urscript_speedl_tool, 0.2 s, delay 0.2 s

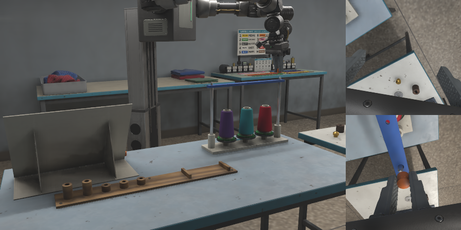R 491 137 1539, 18 98 8, -39 0 92, 18. L 570 162 1764, 0 100 0, 35 0 94, 110. Camera 485, 0 22 98, 100 2 0

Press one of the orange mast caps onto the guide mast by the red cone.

speedl(in_tool([0.000, 0.000, 0.000, 0.00, 0.00, 0.00]), a=5) # right
rq_move(255) # right
speedl(in_tool([0.000, 0.000, 0.000, 0.00, 0.00, 0.00]), a=5) # left
rq_move(0) # left
